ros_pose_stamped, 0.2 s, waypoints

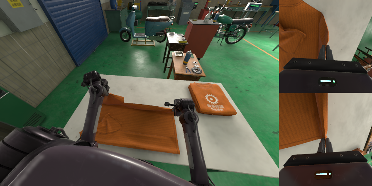R 561 -89 85, 39 10 -91, 89 22 40, 4. L 460 403 183, 30 7 -95, 92 22 31, 3. Base. Head 20 49. Camera 128 28 697, 62 23 -75, 34 -94 0
right_pose: {position: {x: 0.5611, y: -0.0895, z: 0.0849}, orientation: {x: 0.603, y: 0.770, z: 0.163, w: 0.127}}
right_gripper: {position: 0.0044}
left_pose: {position: {x: 0.4599, y: 0.4030, z: 0.1833}, orientation: {x: 0.611, y: 0.776, z: 0.123, w: 0.096}}
left_gripper: {position: 0.0034}
base: {forward: 0.0000, left: 0.0000, turn_left: 0.000}
head: {pan: 0.352, tilt: 0.852}

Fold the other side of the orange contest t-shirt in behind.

right_pose: {position: {x: 0.5763, y: -0.0854, z: 0.0849}, orientation: {x: 0.603, y: 0.770, z: 0.163, w: 0.128}}
right_gripper: {position: 0.0000}
left_pose: {position: {x: 0.4752, y: 0.4070, z: 0.1833}, orientation: {x: 0.611, y: 0.776, z: 0.124, w: 0.097}}
left_gripper: {position: 0.0000}
base: {forward: -0.0133, left: -0.0027, turn_left: 0.000}
